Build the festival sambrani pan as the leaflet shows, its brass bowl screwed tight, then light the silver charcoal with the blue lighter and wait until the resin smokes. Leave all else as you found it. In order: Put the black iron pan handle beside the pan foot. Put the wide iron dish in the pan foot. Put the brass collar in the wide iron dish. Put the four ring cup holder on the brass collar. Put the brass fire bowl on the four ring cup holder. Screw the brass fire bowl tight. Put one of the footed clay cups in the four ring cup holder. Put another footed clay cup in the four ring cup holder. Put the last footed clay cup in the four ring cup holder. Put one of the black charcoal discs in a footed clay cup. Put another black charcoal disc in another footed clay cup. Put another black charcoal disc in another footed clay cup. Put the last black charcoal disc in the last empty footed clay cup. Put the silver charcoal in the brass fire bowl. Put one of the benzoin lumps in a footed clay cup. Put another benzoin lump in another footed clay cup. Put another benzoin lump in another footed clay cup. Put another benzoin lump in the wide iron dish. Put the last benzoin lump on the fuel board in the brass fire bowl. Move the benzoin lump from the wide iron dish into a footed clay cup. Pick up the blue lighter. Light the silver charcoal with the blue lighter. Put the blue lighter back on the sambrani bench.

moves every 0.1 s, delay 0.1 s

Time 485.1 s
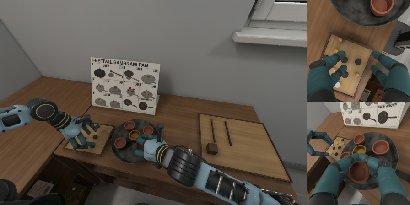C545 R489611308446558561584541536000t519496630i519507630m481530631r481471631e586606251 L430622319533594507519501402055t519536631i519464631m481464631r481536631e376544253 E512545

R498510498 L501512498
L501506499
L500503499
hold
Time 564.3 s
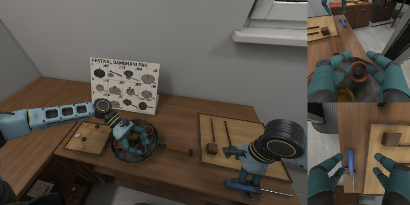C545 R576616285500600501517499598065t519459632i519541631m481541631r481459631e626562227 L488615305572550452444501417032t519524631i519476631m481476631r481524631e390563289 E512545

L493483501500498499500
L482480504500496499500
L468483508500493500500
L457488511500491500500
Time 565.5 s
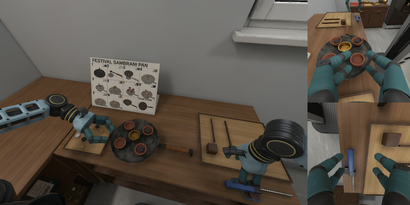C545 R576616285500600501517499598065t519459632i519541631m481541631r481459631e626562227 L449608317583550476472501404032t519524631i519476631m481476631r481524631e377552265 E512545

L445512514500487500500
L446513513500487501500
L446514513500486501500
L447515512500486501500
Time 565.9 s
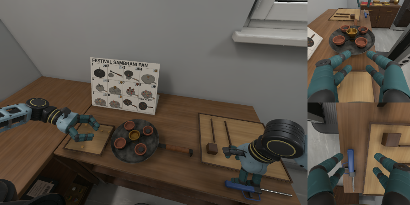C545 R576616285500600501517499598065t519459632i519541631m481541631r481459631e626562227 L431612323586550489487501401032t519524631i519476631m481476631r481524631e376550261 E512545

L452520511500487501500
L461528509
L471533507
L480534504
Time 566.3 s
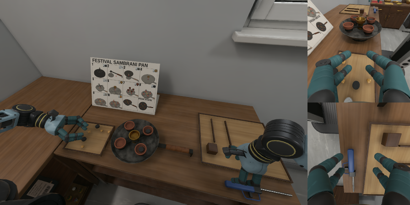C545 R576616285500600501517499598065t519459632i519541631m481541631r481459631e626562227 L418619326587550498497501400032t519524631i519476631m481476631r481524631e376551262 E512545

L487528503
L492521501
L496512500
hold
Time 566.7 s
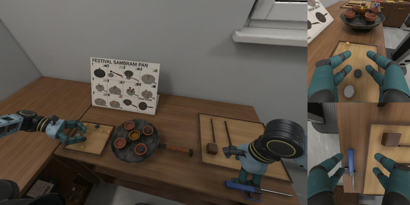C545 R576616285500600501517499598065t519459632i519541631m481541631r481459631e626562227 L413628327587550498498501400032t519524631i519476631m481476631r481524631e378555267 E512545

L500502499
hold
hold
hold
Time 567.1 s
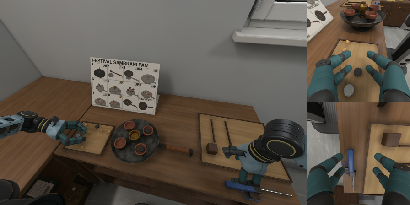C545 R576616285500600501517499598065t519459632i519541631m481541631r481459631e626562227 L413629328586550499498501400032t519524631i519476631m481476631r481524631e378556268 E512545

L500502499
L500504500
L501507500
L501508500
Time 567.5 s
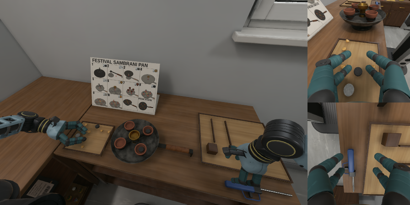C545 R576616285500600501517499598065t519459632i519541631m481541631r481459631e626562227 L413630328586550499498501400032t519524631i519476631m481476631r481524631e378556269 E512545

L501508500
L500507500
L501506500
hold
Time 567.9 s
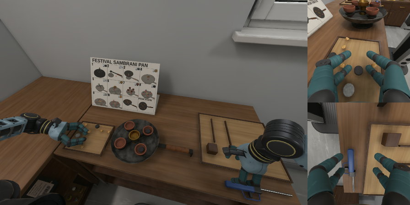C545 R576616285500600501517499598065t519459632i519541631m481541631r481459631e626562227 L413632328587550499498501400032t519524631i519476631m481476631r481524631e379558270 E512545

hold
hold
L500500499
hold
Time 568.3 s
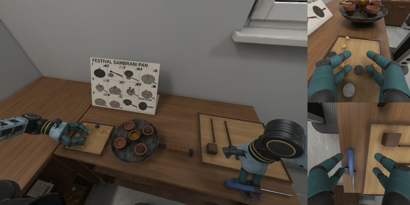C545 R576616285500600501517499598065t519459632i519541631m481541631r481459631e626562227 L413633328586550499498501400032t519524631i519476631m481476631r481524631e379558271 E512545

hold
hold
hold
L500501499
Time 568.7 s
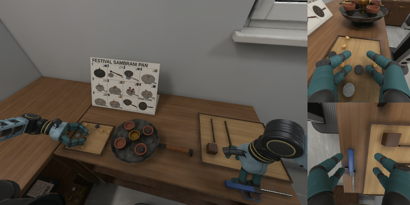C545 R576616285500600501517499598065t519459632i519541631m481541631r481459631e626562227 L413633328586550499498501400032t519524631i519476631m481476631r481524631e379558271 E512545

L500502499
L501503499
L500499499
hold
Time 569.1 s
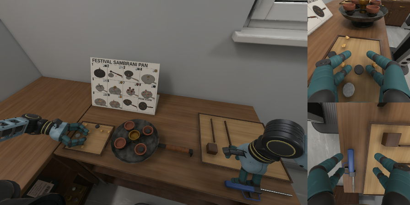C545 R576616285500600501517499598065t519459632i519541631m481541631r481459631e626562227 L413634328587550499498501400032t519524631i519476631m481476631r481524631e379559271 E512545

hold
hold
hold
hold
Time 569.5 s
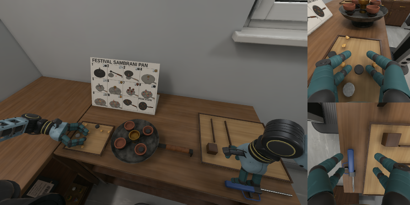C545 R576616285500600501517499598065t519459632i519541631m481541631r481459631e626562227 L413634328586550499498501400032t519524631i519476631m481476631r481524631e379558271 E512545

L501499499t500495500i500505500m500505500r500495500
hold
Lt500495500i500505500r500495500
Lt500495500i500505500m500504500r500495500
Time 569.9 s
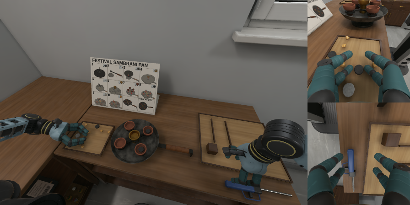C545 R576616285500600501517499598065t519459632i519541631m481541631r481459631e626562227 L413634328586550499498501400024t519520631i519480631m481480631r481520631e379558271 E512545

Lt500495500i500505500m500504500r500495500
Lt500495500i500505500m500504500r500495500
Lt500495500i500505500m500499500r500501500
Lt500495500i500505500m500499500r500501500
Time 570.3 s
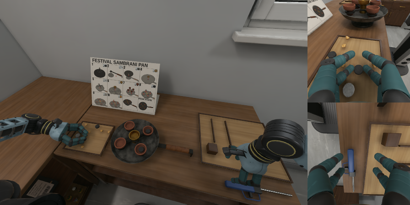C545 R576616285500600501517499598065t519459632i519541631m481541631r481459631e626562227 L413634328586550499498501400013t519514631i519485631m481482631r481517632e379558271 E512545

Lt500495500i500505500
Lt500495500i500505500
Lt500495500i500505500
Lt500495500i500505500
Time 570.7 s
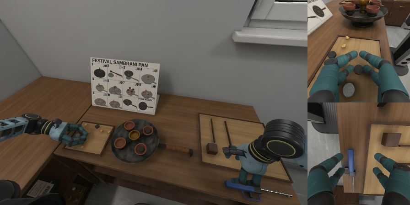C545 R576616285500600501517499598065t519459632i519541631m481541631r481459631e626562227 L413634328586550499498501400001t519508631i519491631m481481631r481518632e379558271 E512545

Lt500499499i500502499m500503499r500496499
Lt500497498i500505498m500508498r500492498
L500500499t500497498i500506497
Li500505498
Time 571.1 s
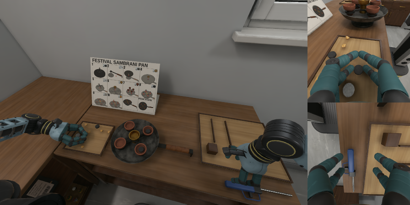C545 R576616285500600501517499598065t519459632i519541631m481541631r481459631e626562227 L413634328586550499498501400000t519506631i519493631m481482631r481517631e379558271 E512545

hold
hold
hold
hold
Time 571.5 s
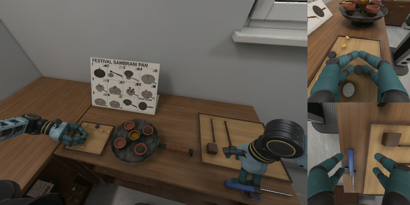C545 R576616285500600501517499598065t519459632i519541631m481541631r481459631e626562227 L413634328586550499498501400000t519506631i519493631m481482631r481517631e379559271 E512545

hold
hold
hold
hold
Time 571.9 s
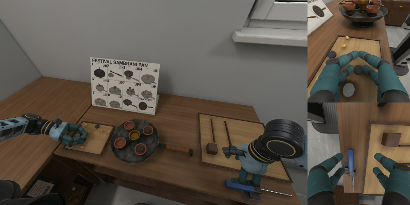C545 R576616285500600501517499598065t519459632i519541631m481541631r481459631e626562227 L413634328586550499498501400000t519506631i519493631m481482631r481517631e379559271 E512545

hold
hold
L500498499
L500497499
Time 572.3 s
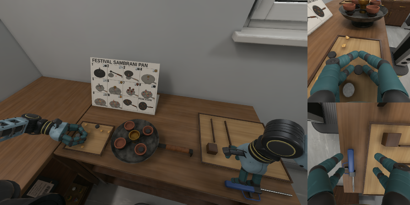C545 R576616285500600501517499598065t519459632i519541631m481541631r481459631e626562227 L413634328586550499498501400000t519506631i519493631m481482631r481517631e379558271 E512545

L500494499
L500492499
L501492499
L501493499
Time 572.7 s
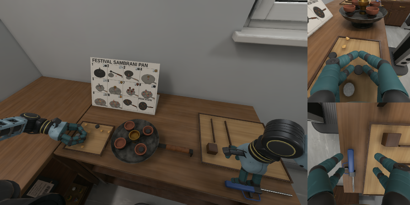C545 R576616285500600501517499598065t519459632i519541631m481541631r481459631e626562227 L413632328586550499498501400000t519506631i519493631m481482631r481517631e379558270 E512545

hold
hold
hold
hold
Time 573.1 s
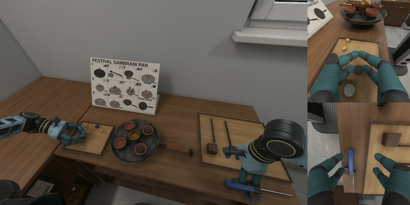C545 R576616285500600501517499598065t519459632i519541631m481541631r481459631e626562227 L413631328586550499498501400000t519506631i519493631m481482631r481517631e379557269 E512545

L502495499
L503491500
L506484500
L509477500
